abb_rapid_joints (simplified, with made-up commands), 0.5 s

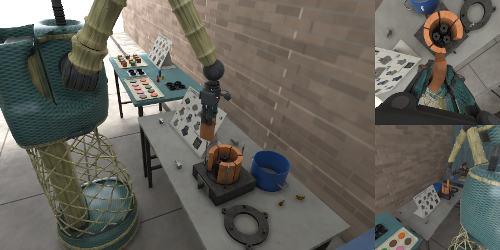R joints 156 13 -28 123 3 -30 28, 539 -496 353, 1 1 -100, -87 -49 -1, 27. Torso joints 706. Base. Camera 14 -1231 892, 41 73 -54, 88 -47 3
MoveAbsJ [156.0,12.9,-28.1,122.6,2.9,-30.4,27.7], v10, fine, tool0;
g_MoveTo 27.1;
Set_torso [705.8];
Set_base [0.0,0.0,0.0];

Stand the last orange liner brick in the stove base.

MoveAbsJ [150.0,15.6,-35.2,117.7,11.8,-29.7,40.8], v200, fine, tool0;
g_MoveTo 14.3;
